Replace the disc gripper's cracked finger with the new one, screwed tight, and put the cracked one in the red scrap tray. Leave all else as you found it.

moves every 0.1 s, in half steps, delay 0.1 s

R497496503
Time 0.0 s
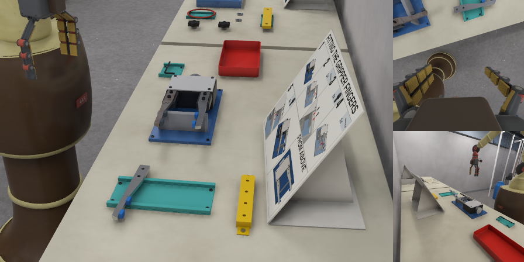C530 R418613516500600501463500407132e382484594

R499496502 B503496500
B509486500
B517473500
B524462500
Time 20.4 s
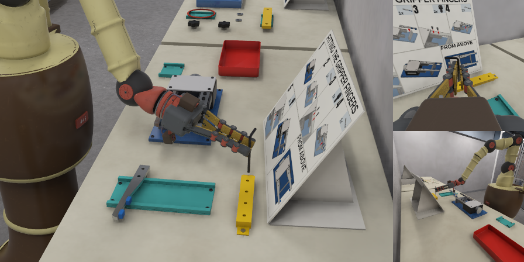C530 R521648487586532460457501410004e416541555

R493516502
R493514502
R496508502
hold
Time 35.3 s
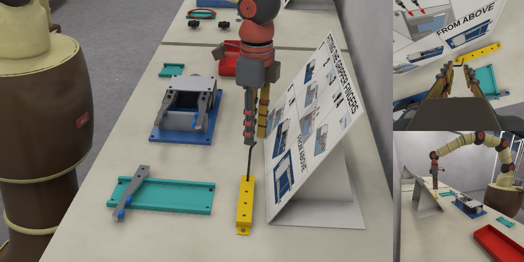C530 R526641490500600500452500412028e446528544

R499498502496536499500
R496498502497536497500
R497496500497538497500
R497496500496538499500
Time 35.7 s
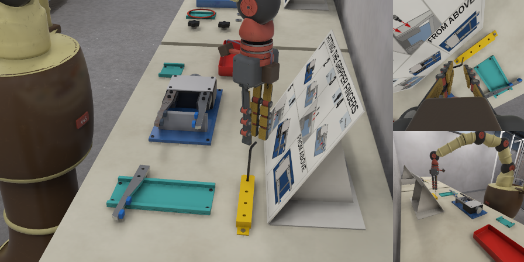C530 R527641490501600497429498429028e445528545

R499496502496538499500
R499498502496538499500
R499496502497538497500
R497498503497538497500
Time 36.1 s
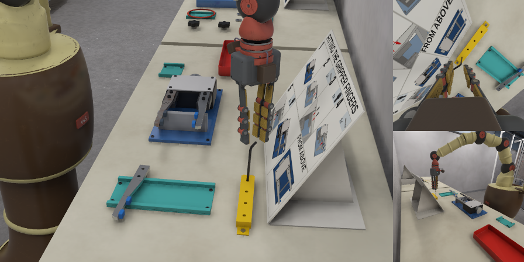C530 R527641490500600494412497453028e446527546

R499498502496538499500
R499498502496538499500
R499498502497538497500
R499498502497538497500
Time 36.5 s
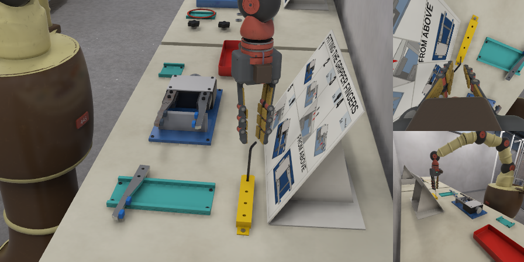C530 R527641490499600491402498480028e446527547

R499498502496536499500
R499498502496536499500
R499498502498534499500
R499498502498530499500
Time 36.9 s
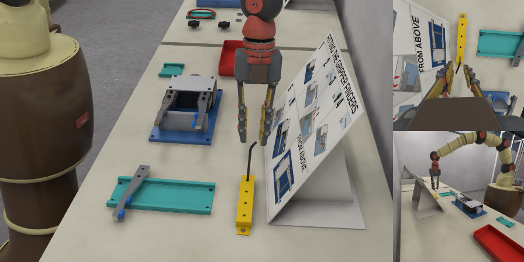C530 R527642491498599489400499508028e447528548

R497496500496526499500
R497496500496524499500
R496496502498522499500
R497496503498520499500
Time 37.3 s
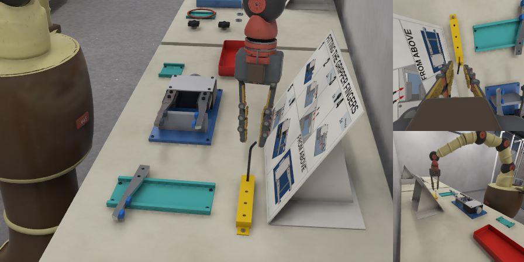C530 R527642490496599488404500528028e447528548

R499496502498516499500
R499496502498514499500
R497498500500510500500
R497498500500508500500
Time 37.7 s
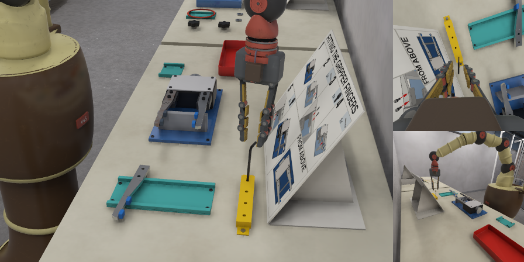C530 R527642491495599487409501541028e448529548

hold
hold
hold
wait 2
R496496502
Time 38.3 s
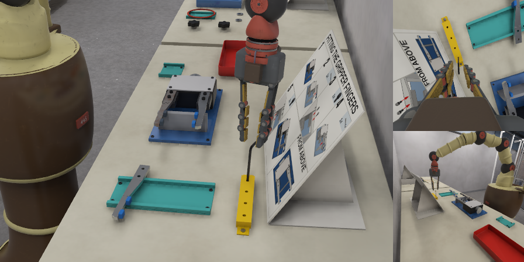C530 R527642491495599488410501544028e448529548

hold
hold
hold
R497500500500500500494
R497508500500500500490
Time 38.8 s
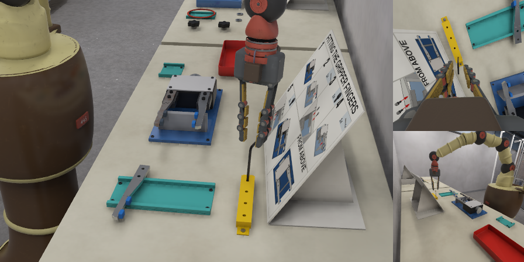C530 R527642491495599488410501544028e448529548

R498514499
R497516497500500500488
R497514497
R497512500498500499487
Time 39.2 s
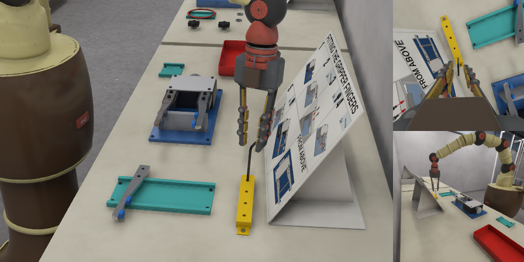C530 R527645490494599488410500544026e449531547

R497506500
R497502500
hold
hold
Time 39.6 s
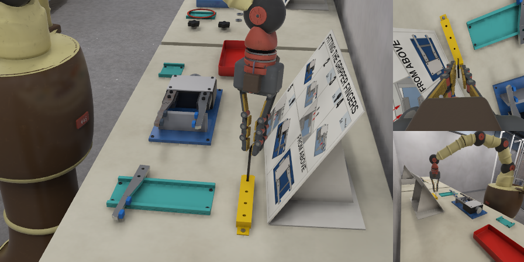C530 R526647490495599487410501544014e449532547

R499496502500500500486
hold
hold
hold
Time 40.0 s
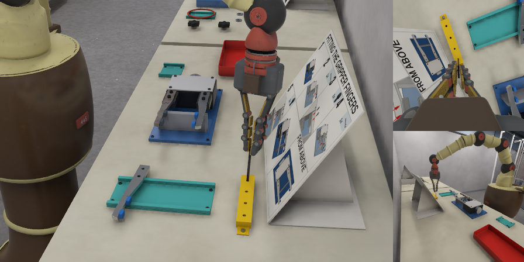C530 R527648490495599487410501544004e449532547

hold
hold
hold
hold
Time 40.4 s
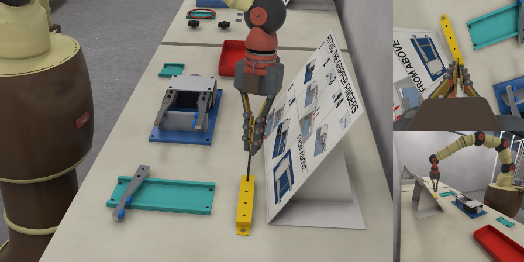C530 R527648490495599487410501544004e449532547

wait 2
R497492500
R499488502
R497484503
R497482503
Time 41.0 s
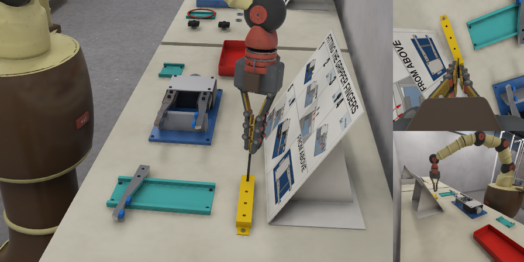C530 R527646490495599487410501544004e449531547

R497478503
R499476504
R499472504
R501468506
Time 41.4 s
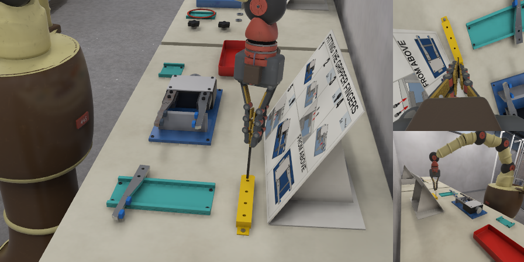C530 R527642491495599487410501544004e448529548

R501458508
R499446514503500500500
R486434533507500498500
R471430551508500496500
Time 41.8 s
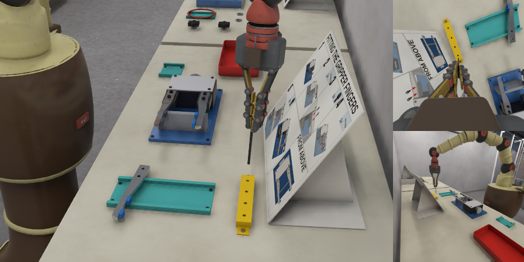C530 R527633493495599488410501544004e446525550

R458438564508500496500
R453452573510500498500
R453470573508500499500
R455480574506500499500
